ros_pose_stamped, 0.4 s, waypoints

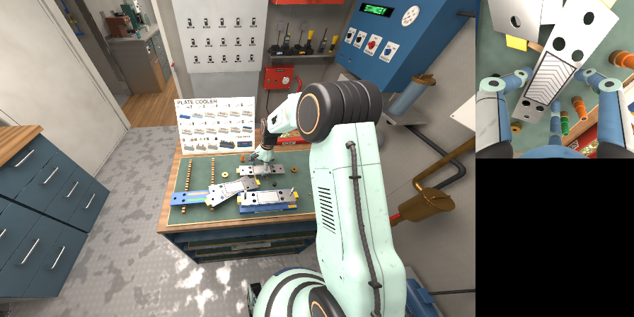R 540 43 40, 0 5 -100, 100 0 0, 70, tips 0 -47 147, 35 22 147, -34 22 147. Base. Head -5 49. Camera 46 204 680, 66 -5 -75, -8 -100 0
pose: {position: {x: 0.5397, y: 0.0428, z: 0.0403}, orientation: {x: -0.705, y: -0.709, z: -0.018, w: 0.019}}
gripper: {position: 0.0697}
thumb: {thumb_x: 0.0000, thumb_y: -0.0471, thumb_z: 0.1472}
index: {index_x: 0.0350, index_y: 0.0215, index_z: 0.1472}
middle: {middle_x: -0.0341, middle_y: 0.0217, middle_z: 0.1465}
base: {forward: 0.0000, left: 0.0000, turn_left: 0.000}
head: {pan: -0.080, tilt: 0.849}

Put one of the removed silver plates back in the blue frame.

pose: {position: {x: 0.5309, y: 0.0433, z: 0.1388}, orientation: {x: -0.705, y: -0.709, z: -0.018, w: 0.019}}
gripper: {position: 0.0547}
thumb: {thumb_x: 0.0000, thumb_y: -0.0311, thumb_z: 0.1444}
index: {index_x: 0.0308, index_y: 0.0104, index_z: 0.1454}
middle: {middle_x: -0.0304, middle_y: 0.0120, middle_z: 0.1448}
base: {forward: 0.0000, left: -0.0001, turn_left: 0.000}
